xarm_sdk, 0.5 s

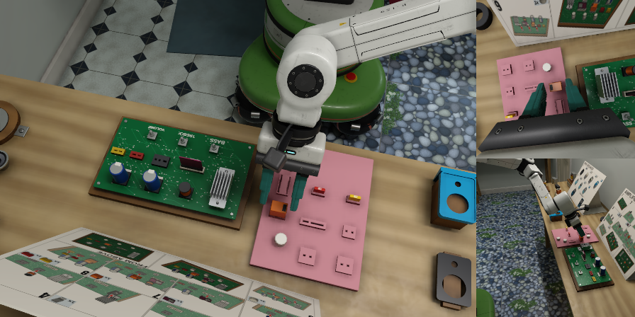R 834 -83 853, 44 -4 -90, -9 -100 0, 39. Camera 1109 -104 1499, -46 -8 -89, -15 99 -1
arm.set_servo_cartesian([833.9, -82.6, 853.2, 179.9, -26.5, -5.2])
arm.set_gripper_position(353)

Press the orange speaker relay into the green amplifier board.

arm.set_servo_cartesian([834.5, -79.8, 849.3, 179.6, -26.8, -5.0])
